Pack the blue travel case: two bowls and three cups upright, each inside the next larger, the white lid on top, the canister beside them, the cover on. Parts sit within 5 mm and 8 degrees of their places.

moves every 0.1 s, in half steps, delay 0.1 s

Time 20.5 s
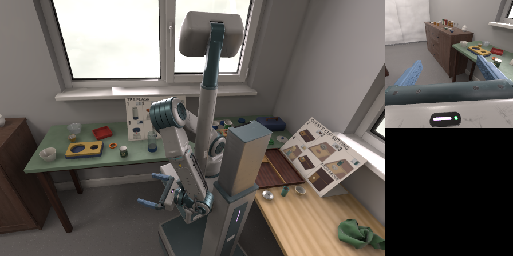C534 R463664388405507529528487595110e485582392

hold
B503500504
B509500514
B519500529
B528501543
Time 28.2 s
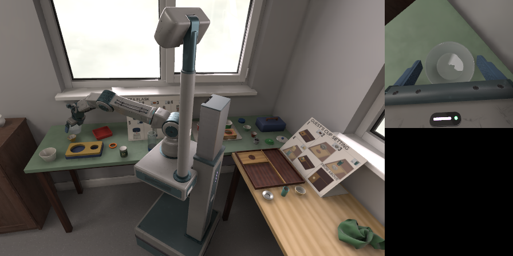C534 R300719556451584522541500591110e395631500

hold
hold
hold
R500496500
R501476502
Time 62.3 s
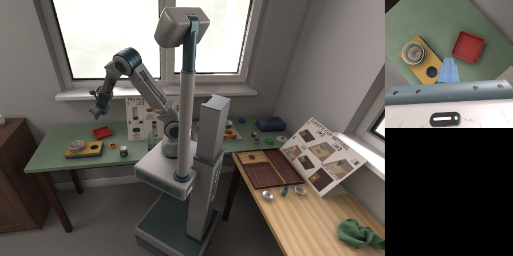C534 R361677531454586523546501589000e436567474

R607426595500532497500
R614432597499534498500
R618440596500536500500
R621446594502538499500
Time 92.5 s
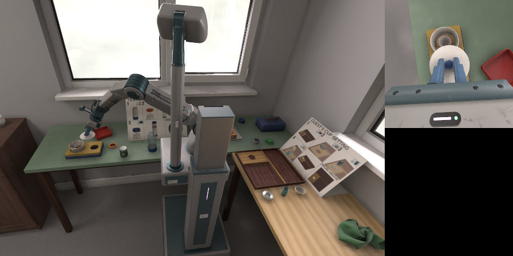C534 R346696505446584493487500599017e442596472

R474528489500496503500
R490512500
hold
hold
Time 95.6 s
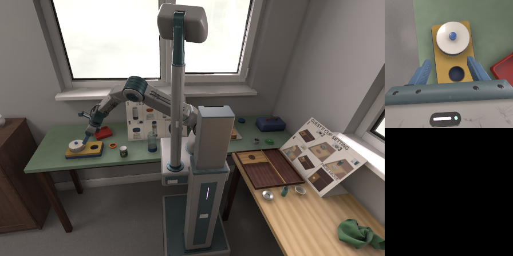C534 R351701502447585492486500599072e441596471

R612502496501502494500
R613502497e545448503
R614504494499500496500e544454499
R614504494499502496500e540458497
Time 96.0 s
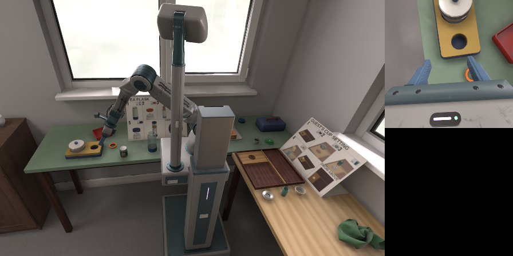C534 R375701501450586494487500599072e451583472

R610502497501502494500e539464495
R603502497e535468493
R582502496500500497500e528478494
R557502499500502497500
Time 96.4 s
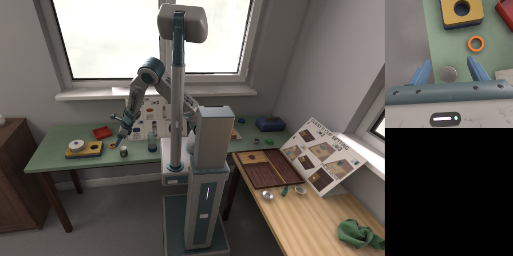C534 R399702500452588494488500599072e460575471

R529502498
R510500500
hold
hold
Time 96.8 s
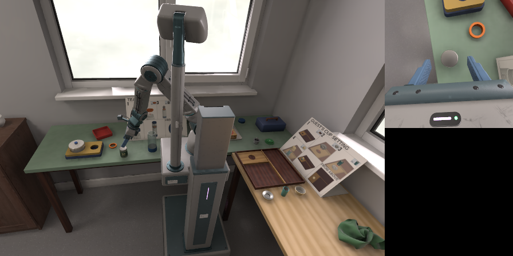C534 R407702500453588495489500599072e463573470

R493526500
R487550500
R487564500
R490562500
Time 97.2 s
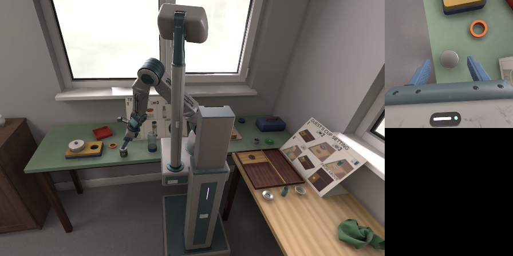C534 R406707500453588495489500599072e458578469

R494552499
R494538499e469538486
R497520500e484522489
Re495508496
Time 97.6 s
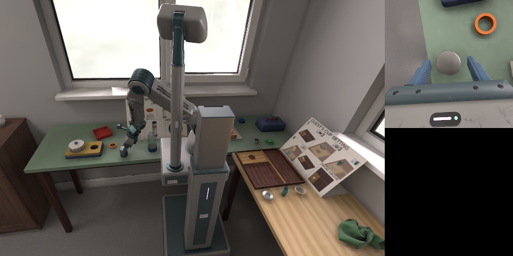C534 R404718500454588495489500599072e448588466

hold
hold
R502500499500500500463
hold
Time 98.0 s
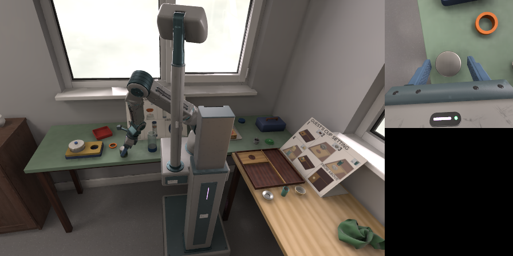C534 R404719500453588495489500599072e447589466

hold
hold
R501494502
R501472502
R498444501
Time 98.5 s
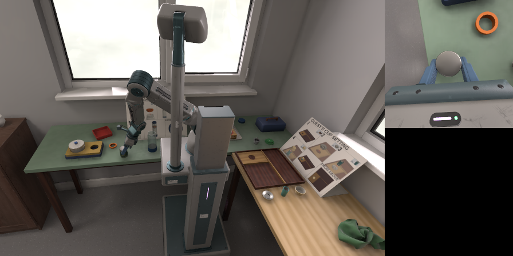C534 R404719500453588495489500599044e448589466

R488418501499502498500
R474406502499504498500e573426533
R446414508500508500500e555448526
R420434513502514499500e524480515
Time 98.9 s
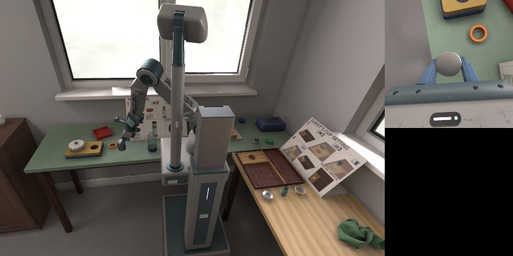C534 R401703500454588495490500600044e460576471

R399460516502516499500e485512496
R392482516500518500500e456540475
R389496516500518500500e442558463
R391506515501518502500e438570461
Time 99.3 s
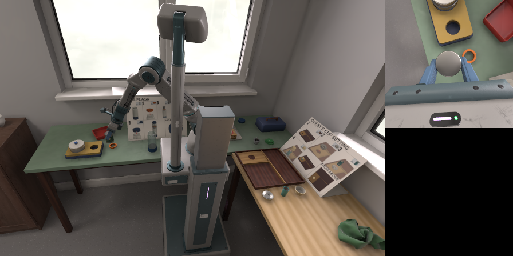C534 R381693503454589501501500600044e458577471

R401528515501516502500
R416550511501514502500
R444556509
R474548505
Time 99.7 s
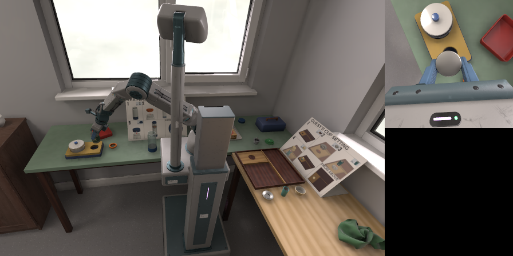C534 R359699506454589507513499599044e445593464

R494528502498502501500
hold
hold
hold
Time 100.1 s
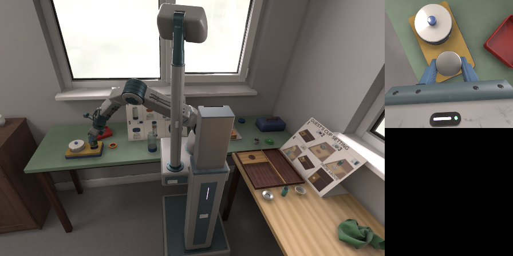C534 R356706507454588507515500599044e441599466

hold
hold
R498512504
R496526505
R498530504
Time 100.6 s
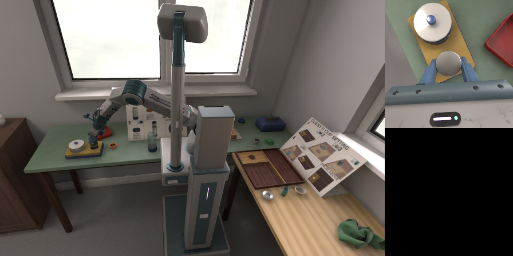C534 R356708507454589507515500599044e440600466

R500526503
R501524502
R501526502
R500524500
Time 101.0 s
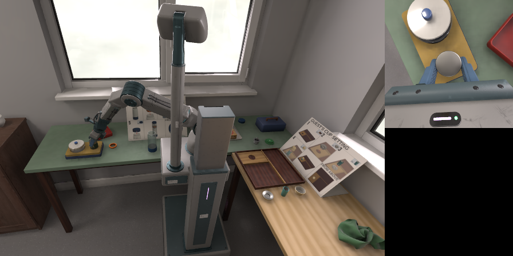C534 R355714507454588507515500599044e438603468

R500520500
R500514500
hold
R503502500
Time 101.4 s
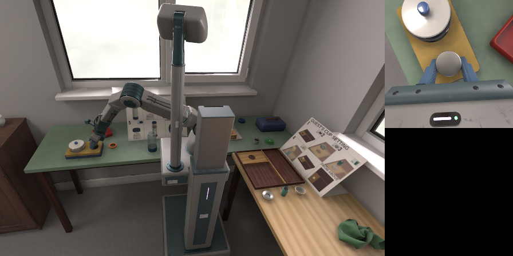C534 R355717508454588507515500599044e437605469

hold
R503502500500500500516
hold
hold
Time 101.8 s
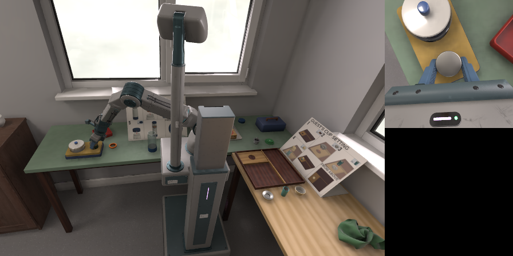C534 R355717508453588507515500599060e437605470

hold
R500494500
R500472500
R504444502
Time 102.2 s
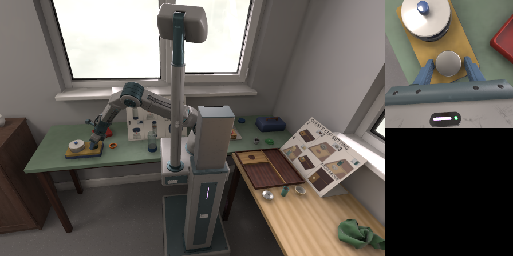C534 R355717508454588507515500599060e437605470

R520412513500504500500
R543394530500510500485
R574394552500520500500
R600402570500528500500e568420491
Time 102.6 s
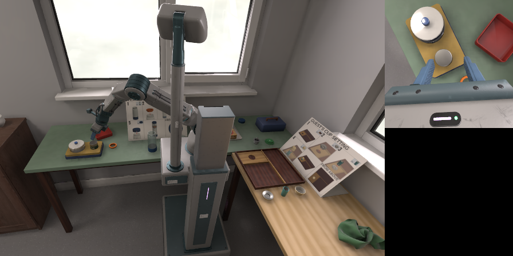C534 R361697512454588509520500598046e444594467

R613408577500530500500e574424495
R616408578500530500500e576428498
R616408580500530500500
R616410580502530499500
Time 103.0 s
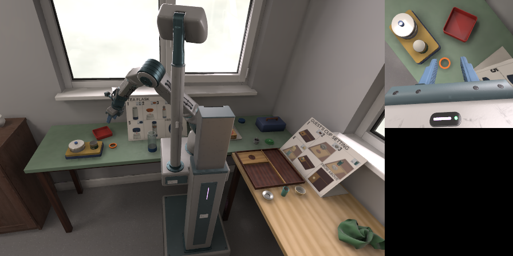C534 R385677529456588519541500591045e460577467

R619412581502532499500
R620414580500534500500
R623420583500534500500e557470489
R624424584502536499500e545480486
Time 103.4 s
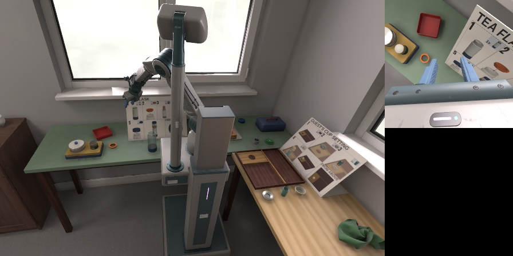C534 R410658546461587529561501579045e477565467

R627430585502538499500e534486489
R632438586502540499500
R636448590502542499500
R638460589502544499500
